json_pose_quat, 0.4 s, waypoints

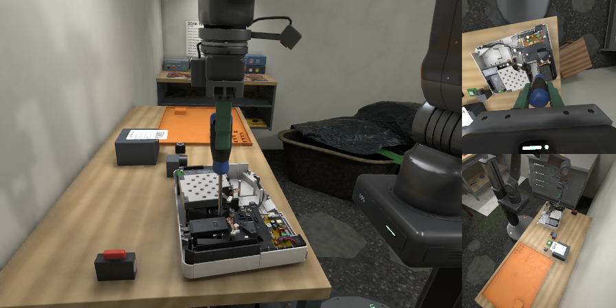R 549 120 228, -1 -1 -100, 1 100 -1, 33. Camera 566 523 379, -7 -91 -41, -100 6 5
{"arm": {"position": [0.549, 0.120, 0.228], "rotation": [0.007, -0.004, -1.000, 0.004], "gripper": 0.033}}

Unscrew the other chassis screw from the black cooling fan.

{"arm": {"position": [0.550, 0.119, 0.229], "rotation": [0.003, 0.012, -1.000, 0.003], "gripper": 0.000}}
